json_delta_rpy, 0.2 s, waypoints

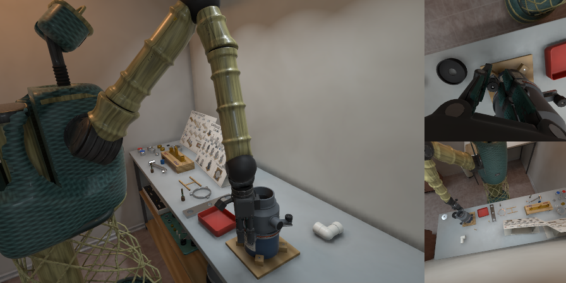R 358 -579 144, 4 1 -100, 63 77 3, 25. Base. Camera -88 -1032 667, 57 75 -32, 78 -62 -7

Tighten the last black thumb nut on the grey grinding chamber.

{"arm": {"position": {"x": -0.7, "y": 1.6, "z": -0.5}, "rotation": {"roll": 0.2, "pitch": 0.2, "yaw": 0.5}, "grip": 0.35}}
